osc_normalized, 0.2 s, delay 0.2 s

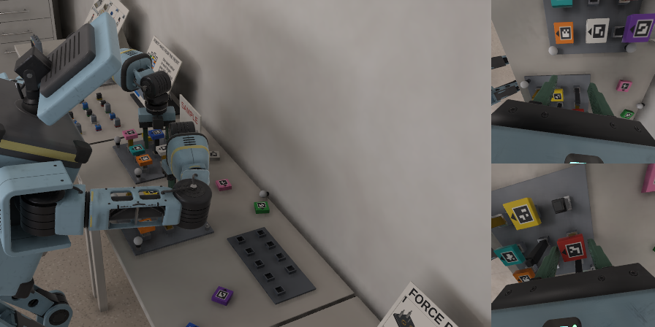R 491 -28 82, 0 0 -100, 100 0 0, 55. L 481 145 162, 0 0 -100, 96 -27 0, 58. Base. Camera -59 -1319 1114, 43 72 -55, 88 -48 6

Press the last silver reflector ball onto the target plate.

[0.003, 0.000, 0.110, 0.000, 0.000, 0.000, 0.01, 0.000, 0.000, 0.000, 0.000, 0.000, 0.000, -0.06, 0.000, 0.000, 0.000]
